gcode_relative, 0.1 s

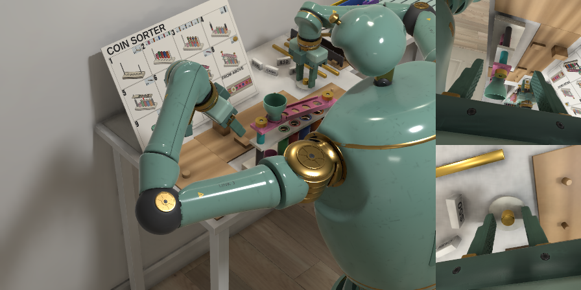R 577 -248 15, 0 0 -100, -100 0 0, 38. L 374 225 219, 2 -55 -83, 100 3 0, 70. Base. Camera -605 1068 1241, 59 -49 -64, -64 -77 0

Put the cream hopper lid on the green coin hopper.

T1 G91 G1 X0.0 Y0.0 Z0.0 A0.0 B0.0 C0.0 S33.0
